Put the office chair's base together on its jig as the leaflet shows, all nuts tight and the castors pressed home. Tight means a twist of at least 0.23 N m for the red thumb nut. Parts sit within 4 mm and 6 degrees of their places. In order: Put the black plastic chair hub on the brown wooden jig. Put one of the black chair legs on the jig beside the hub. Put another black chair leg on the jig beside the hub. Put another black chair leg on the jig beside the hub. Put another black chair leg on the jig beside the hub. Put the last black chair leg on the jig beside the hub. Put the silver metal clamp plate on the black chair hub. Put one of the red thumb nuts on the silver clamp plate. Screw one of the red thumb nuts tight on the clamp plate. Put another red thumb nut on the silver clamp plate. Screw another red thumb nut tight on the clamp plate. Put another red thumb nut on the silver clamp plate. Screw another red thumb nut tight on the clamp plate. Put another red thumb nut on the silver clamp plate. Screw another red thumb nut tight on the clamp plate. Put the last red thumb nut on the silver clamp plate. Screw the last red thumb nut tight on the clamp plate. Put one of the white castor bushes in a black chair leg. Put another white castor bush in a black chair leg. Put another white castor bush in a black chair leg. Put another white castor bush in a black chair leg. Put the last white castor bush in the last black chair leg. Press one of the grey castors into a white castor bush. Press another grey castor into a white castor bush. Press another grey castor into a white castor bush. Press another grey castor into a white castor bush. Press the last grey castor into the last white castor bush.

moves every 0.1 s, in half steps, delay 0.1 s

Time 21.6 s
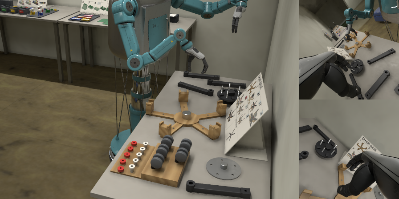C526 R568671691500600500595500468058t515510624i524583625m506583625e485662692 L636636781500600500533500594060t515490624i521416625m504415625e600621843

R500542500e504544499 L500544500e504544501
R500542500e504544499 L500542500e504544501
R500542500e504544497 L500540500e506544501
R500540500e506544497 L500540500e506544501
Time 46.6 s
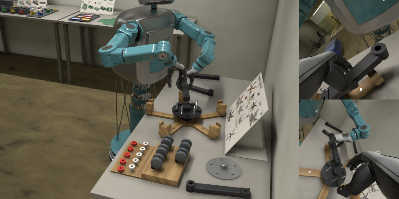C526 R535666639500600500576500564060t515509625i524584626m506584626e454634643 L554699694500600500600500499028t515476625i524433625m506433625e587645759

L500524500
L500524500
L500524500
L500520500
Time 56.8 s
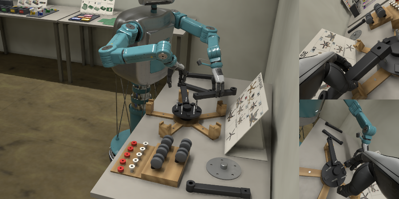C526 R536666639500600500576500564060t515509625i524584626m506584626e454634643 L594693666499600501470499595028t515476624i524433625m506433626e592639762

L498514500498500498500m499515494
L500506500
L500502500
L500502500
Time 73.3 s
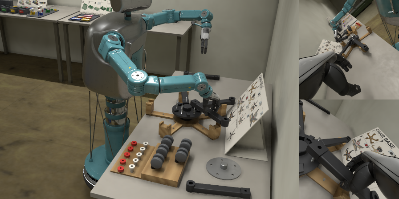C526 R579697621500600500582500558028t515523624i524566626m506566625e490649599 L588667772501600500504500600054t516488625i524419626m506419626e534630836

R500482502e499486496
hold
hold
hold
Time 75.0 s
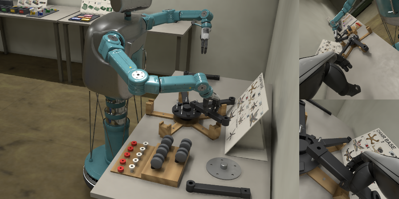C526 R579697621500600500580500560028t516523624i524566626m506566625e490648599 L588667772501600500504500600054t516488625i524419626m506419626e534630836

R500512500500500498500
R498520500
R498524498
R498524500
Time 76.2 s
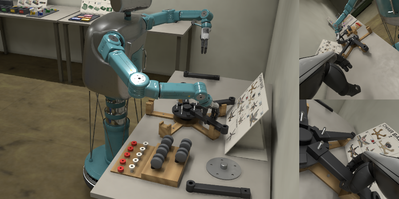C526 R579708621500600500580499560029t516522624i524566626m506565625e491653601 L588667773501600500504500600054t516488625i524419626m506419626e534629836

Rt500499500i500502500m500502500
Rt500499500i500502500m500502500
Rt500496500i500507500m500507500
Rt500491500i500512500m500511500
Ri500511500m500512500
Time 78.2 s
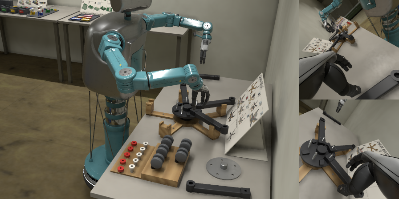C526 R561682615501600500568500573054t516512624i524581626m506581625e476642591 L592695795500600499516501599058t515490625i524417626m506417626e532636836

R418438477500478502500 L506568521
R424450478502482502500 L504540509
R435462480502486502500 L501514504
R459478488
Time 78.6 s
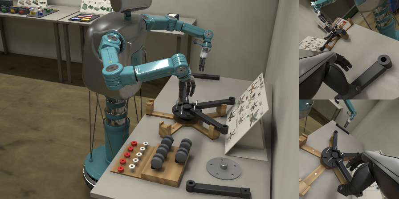C526 R544669610501600500556500583054t516512624i524581626m506581625e464636587 L593709801500600500519500598058t515490625i524417626m506417626e535641833

hold
hold
hold
L500522500500502500500
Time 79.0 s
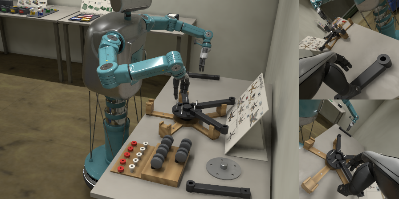C526 R539666608500600500553500585054t516512624i524581626m506581625e460635586 L593709801500600500519500598058t515490625i524417626m506417626e535641833

L498544500e510510490
L498554500
L500550502
L498544502
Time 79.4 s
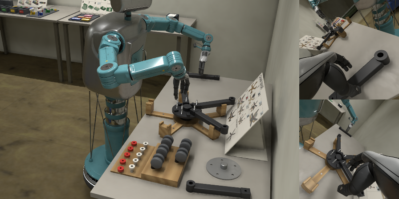C526 R539666608500600500553500585054t516512624i524581626m506581625e461635586 L593716802500600500520500598058t515490625i524417626m506417626e537643832

L500534502
L500518500
L500506500
hold
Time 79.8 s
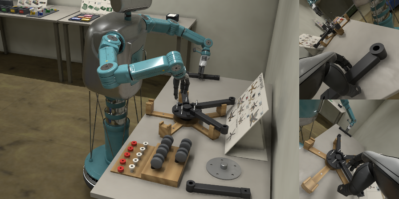C526 R539666608500600500553500585054t516512624i524581626m506581625e461635586 L593724802500600500520500598058t515490625i524417626m506417626e538647829

Lt500497500i500502500m500503500
Lt500495500i500505500m500506500
hold
Lt500496500i500505500m500506500
Lt499496500i500505500m500506500
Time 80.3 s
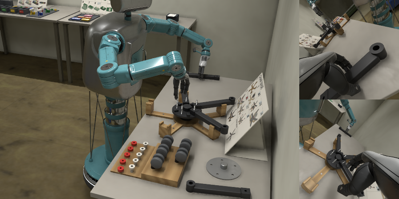C526 R539666608500600500553500585054t516512624i524581626m506581625e461635586 L593724802500600500520500598051t516486625i524420626m506421626e538647829

Lt499496500i500506500m500506500
Lt500496500i500506500m500506500
Lt500496500i500506500m500506500
Lt500495500i500506500m500501500
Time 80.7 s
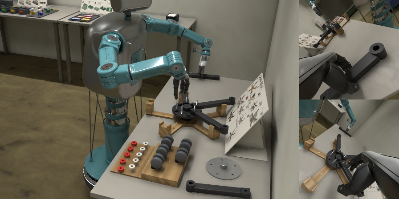C526 R539666608500600500553500585054t516512624i524581626m506581625e461635586 L593724802500600500520500598040t515482625i524427626m506428626e538647829

Lt500495500i500506500m500500499
Lt500494499i500502499
Lt501490498i499506498m500507498
Lt502480495i498511497m500512497
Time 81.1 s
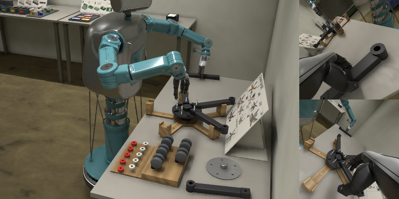C526 R539666608500600500553500585054t516512624i524581626m506581625e461635586 L593724802500600500520500598031t515477625i524432626m506430625e538647829

Lt503472491i498516496m499515495
hold
Lt503471490i498516495m499514495
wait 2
L497474494
L493448485
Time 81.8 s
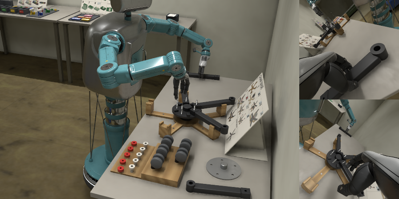C526 R539666608500600500553500585054t516512624i524581626m506581625e461635586 L593724802500600500520500598028t515476624i524433626m506433625e538647829

L483430467
L469428445500502500500
L455432423
L444442409498502500500
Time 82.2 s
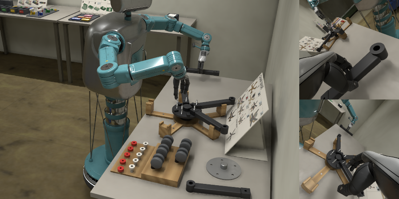C526 R539666608500600500553500585054t516512624i524581626m506581625e461635586 L589711795500600500521500598028t515476624i524433626m506433625e534641835

L440450400498502500500
L439456396
L438462392498504502500e511488494
L438466390e520494486
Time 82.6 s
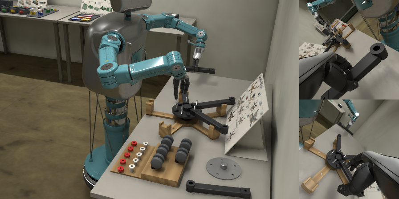C526 R539666608500600500553500585054t516512624i524581626m506581625e461635586 L577700775500600501522499598028t515476624i524433626m506433625e530637838

L436470390498504500500e525502481
L434474390e532510474
L436476390498502500500e543510461
L436478390498504500500e551512449
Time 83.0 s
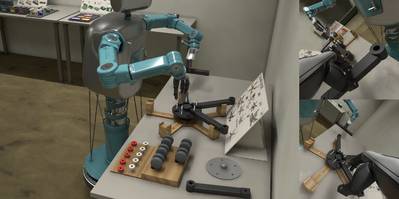C526 R539666608500600500553500585054t516512624i524581626m506581625e460635586 L564694751500600500524500597028t515476624i524433626m506433625e535637834

L436480390e557512436
L436482388500502500500e561512425
L436484390498502500500e559512415
L436488390498504500500e556514402
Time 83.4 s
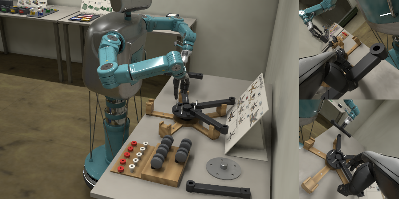C526 R539666608500600500553500585054t516512624i524581626m506581625e461635586 L550690728500600500527500596028t515476624i524433626m506433625e547640821

L434490390e552514388
L432492389500502500500e546510377
L434492388498502500500
L436492390498502500500
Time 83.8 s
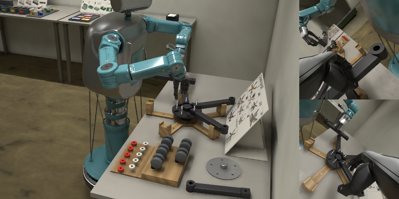C526 R539666608500600500553500585054t516512624i524581626m506581625e461635586 L538688708500600500529500596028t515476624i524433626m506433625e559642797

L438496392498502500500
L441502393
L445504405500502500500
L452506418t502472491m499515494
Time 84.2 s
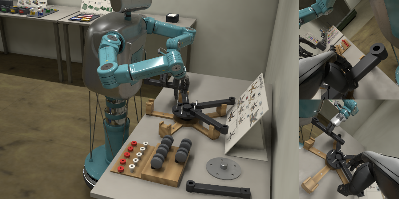C526 R539666608500600500553500585054t516512624i524581626m506581625e461635586 L523687681500600500530500595028t515476624i524433626m506433625e561645770

L464516438
R500500500 L473524456498500500500e483512454
L487518476e492506479
hold
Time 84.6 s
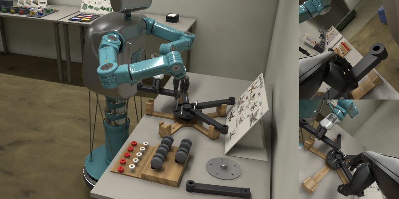C526 R539666608500600500553500585054t516512624i524581626m506581625e461635586 L514691667500600500531500595028t515476624i524433626m506433625e557647753

hold
hold
hold
hold
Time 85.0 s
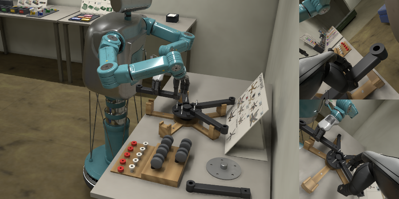C526 R539666608500600500553500585054t516512624i524581626m506581625e461635586 L513691666500600500531500595028t515476624i524433626m506433625e557647753

hold
L502510498498500498500
L504518497497500496500
L504516499
L502508500
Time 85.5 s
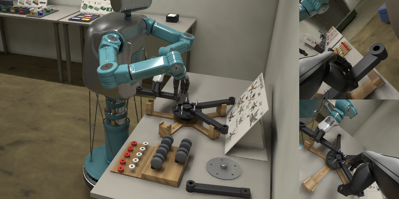C526 R539666608500600500553500585054t516512624i524581626m506581625e460635586 L514693666501600498531501595028t515476624i524433626m506433625e556648753

L500504498
L500504498
L500504500
L500506500
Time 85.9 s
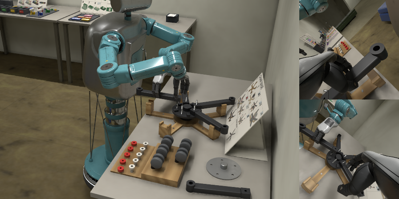C526 R539666608500600500553500585054t516512624i524581626m506581625e460635586 L514695666501600498531501595028t515476624i524433626m506433625e556649753

hold
hold
hold
L500506500
L500514500
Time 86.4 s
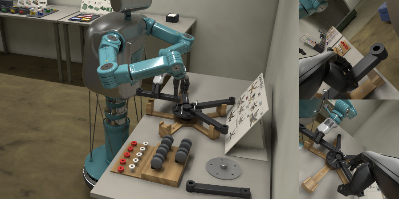C526 R539666608500600500553500585054t516512624i524581626m506581625e460635586 L514696666501600498531501595028t515476624i524433626m506433625e556650753

L500520500500500502500
L500522500
L500524500
L500526500
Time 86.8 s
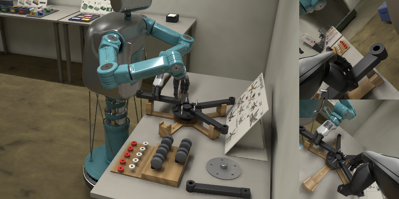C526 R539666608500600500553500585054t516512624i524581626m506581625e460635586 L514700666501600498531501595028t515476624i524433626m506433625e555652753

L500524500
L498522500
L498520500
L498516500500500498500t501478494i498512497m500512496
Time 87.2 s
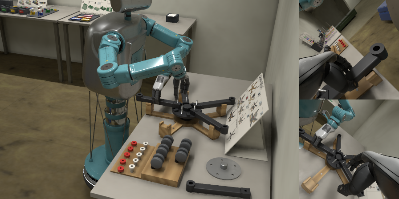C526 R539666608500600500553500585054t516512624i524581626m506581625e461635586 L514705666501600499531501595028t515476624i524433625m506433625e554655754

L498508500t500493499i499504499m500504499
Lt500501500i500499500m500499500
L500504500t500501500i500499500m500499500
Lt500501500i500498500m500498500
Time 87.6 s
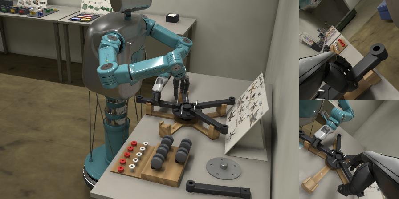C526 R539666608500600500553500585054t516512624i524581626m506581625e460635586 L514707666501600498531501595030t515478625i524433626m506433626e554656754

Lt500501500i500498500m500498500
Lt501504500i500494500m500494500
Lt501510500i500489500m500489500
Li500489500m500489500
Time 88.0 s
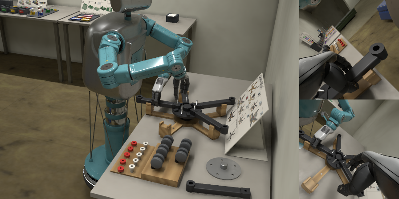C526 R539666608500600500553500585054t516512624i524581626m506581625e460635586 L514708666501600498531501595036t515480625i524429626m506429626e554656754

Lt500505500
hold
hold
hold
hold
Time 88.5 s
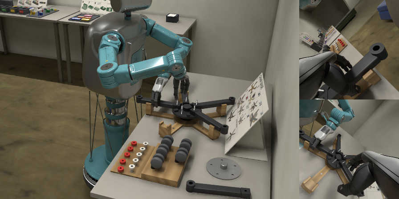C526 R539666608500600500553500585054t516512624i524581626m506581625e460635586 L514708666501600498531501595055t515488625i524419626m506418626e554656754

R495518476500502500500 L500474500
R489538451500504500500t500499500i500502500m500502500 L503448504
R484560430500510500500 L517438523
R483572420498512500500t500498500 L536442548500498500500
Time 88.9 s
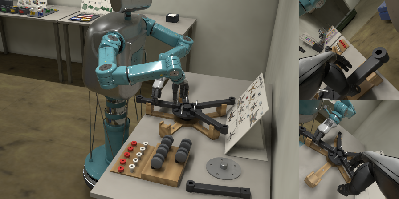C526 R537671602500600501555499584055t516512625i524582626m506582625e459636586 L514701666501600498531501595055t515488625i524418626m506418626e555654754

R482580416498514500500e478504500 L555450573500496500500e530460582
R480580416500514500500 L566456589500494500500
R478568419500512498500 L568460599502494502500
R482552428498508500500 L567462603502494502500
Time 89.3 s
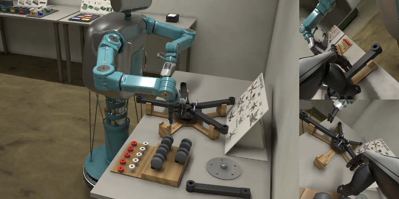C526 R533688584500600501563499578058t516510625i524583626m506583625e455637586 L526690682502600498528502596055t515488625i524418626m506418626e561646770

R489528455498506500500 L569462603502492500500
L569464603502490500500
R500500498 L567468603502492502500
R500498500 L568472601502492502500e464472609
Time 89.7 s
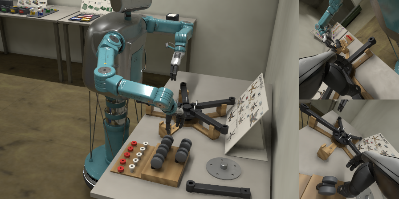C526 R531693576500600501566500575058t516510624i524583626m506583625e455639586 L540682704502600498522501598055t515488625i524418626m506418626e560640796

L572476600502490502500e456472600
L576474599502490502500
L575474602502492502500
L573474604502492500500
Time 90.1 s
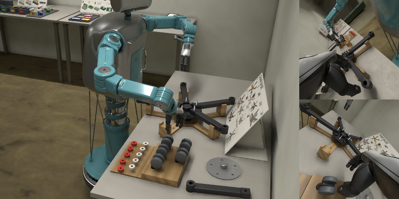C526 R531693576500600500566500575058t516510624i524583626m506583625e455639586 L555677725501600499516501599055t515488625i524418626m506418626e550635817

L571474604500490500500
L573474602500490500500
L575476602502492502500
L574476600502494502500
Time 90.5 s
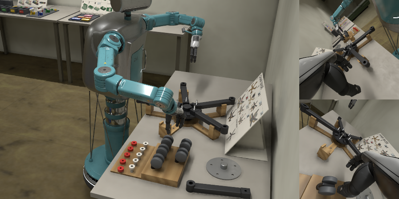C526 R531693576500600500566500575058t516510624i524583626m506583625e455639586 L571671747501600499509501600055t515488625i524418626m506418626e540632831

L569480593502494500500
L561484584502494500500e486488513
L553490575502494500500
L547494566
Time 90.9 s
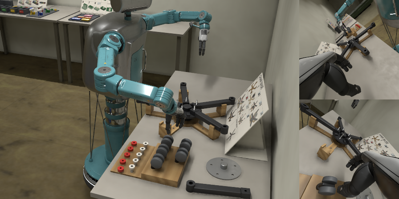C526 R531693576500600500566500575058t516510624i524583626m506583625e455639586 L585667766500600499505501600055t515488625i524418626m506418626e535630835

L530498539502498500500
L510498512
hold
L500500500
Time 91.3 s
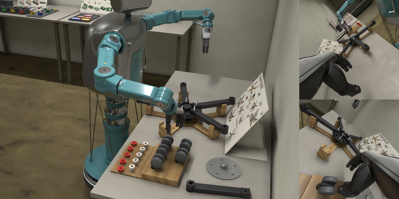C526 R531693576500600500566500575058t516510624i524583626m506583625e455639586 L590666773500600499504501600055t515488625i524418626m506418626e535630835

hold
B499497502
B498490506
B497481511
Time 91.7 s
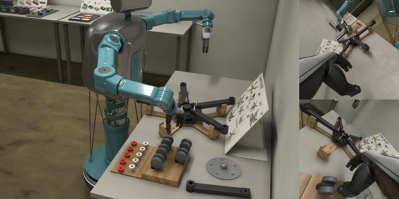C526 R531693576500600500565500576058t516510624i524583626m506583625e455639586 L589667774500600500503500600055t515488625i524418626m506418626e535630835

B495473516
B494467520
B493461524
B492454527
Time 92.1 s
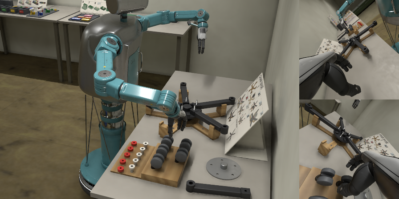C526 R533693569500600500561500579058t516510624i524583626m506583625e457639577 L581666769500600500498500600055t515488625i524418626m506418626e525630829

B491448530
B490444533
B489440536
L500500500 B489436539
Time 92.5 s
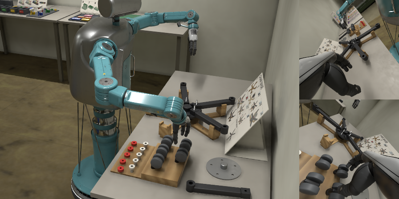C526 R537693556500600500553500585058t516510624i524583626m506583625e460639557 L565666760501600500488500599055t515488625i524418626m506418626e505630815

B489433540
B489432541
B489431541
B489431541
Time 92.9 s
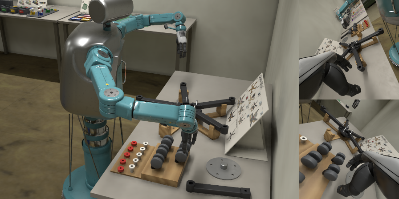C526 R545693541500600500542500591058t516510624i524583626m506583625e468639533 L547666746501600500476500597055t515488625i524418626m506418626e481630794

B489432541
B489434540
B489436538
B489439536
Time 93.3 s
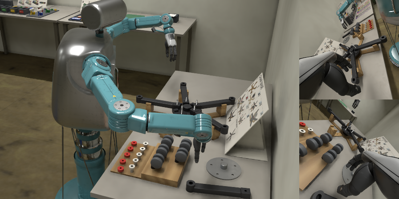C526 R554693526500600500531500595058t516510624i524583626m506583625e479639509 L531666731501600500464500593055t515488625i524418626m506418626e459630769

B490443534
B491448531
B492454528
B493460524
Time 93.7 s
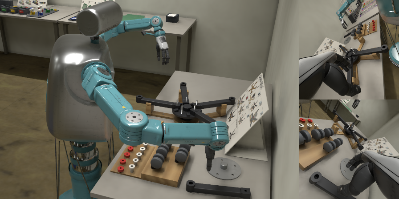C526 R563693515500600500521500598058t516510624i524583626m506583625e490639490 L519666716501600500455500589055t515488625i524418626m506418626e443630746

B494466520
B495473516
B496480512
B497488508
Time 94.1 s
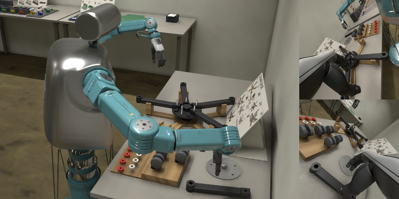C526 R569693509500600500515500599058t516510624i524583626m506583625e498639479 L513666708501600500450500586055t515488625i524418626m506418626e435630732

hold
hold
hold
hold
